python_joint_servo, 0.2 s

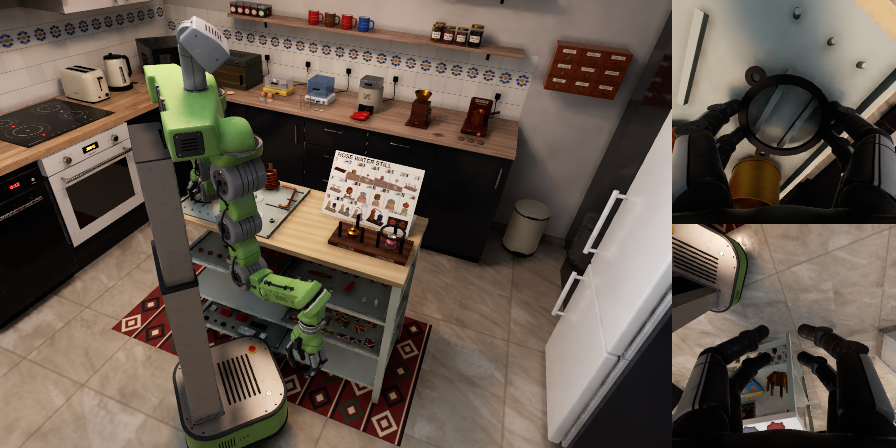R joints 70 -7 5 118 107 155 105, 150 -498 71, -9 -4 -100, 43 -90 0, 31, tips 18 -24 147, 18 23 146, -18 24 147, -18 -24 146. L joints 89 0 20 84 132 131 26, 78 588 34, 0 0 -100, -95 30 0, 94, tips 19 56 147, 18 -54 147, -18 -54 147, -18 55 146. Torso joints 808. Base. Camera -153 -1196 1109, 38 72 -58, 90 -43 6
right.servo_j([1.229, -0.116, 0.082, 2.068, 1.863, 2.714, 1.825])
right.gripper.move(0.031)
right.move_thumb(0.018, -0.024, 0.147)
right.move_index(0.018, 0.023, 0.146)
right.move_middle(-0.018, 0.024, 0.147)
right.move_ring(-0.018, -0.024, 0.146)
left.servo_j([1.556, 0.000, 0.350, 1.465, 2.298, 2.293, 0.446])
left.gripper.move(0.094)
left.move_thumb(0.019, 0.056, 0.147)
left.move_index(0.018, -0.054, 0.147)
left.move_middle(-0.018, -0.054, 0.147)
left.move_ring(-0.018, 0.055, 0.146)
torso.move(0.808)
base.move(0.000, 0.000, 0.000)

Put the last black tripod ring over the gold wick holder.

right.servo_j([1.229, -0.115, 0.082, 2.067, 1.864, 2.712, 1.826])
right.move_thumb(0.018, -0.023, 0.147)
left.servo_j([1.547, -0.038, 0.475, 1.483, 2.153, 2.497, 0.305])
left.gripper.move(0.079)
left.move_thumb(0.019, 0.044, 0.148)
left.move_index(0.018, -0.034, 0.147)
left.move_middle(-0.018, -0.034, 0.147)
left.move_ring(-0.018, 0.031, 0.146)
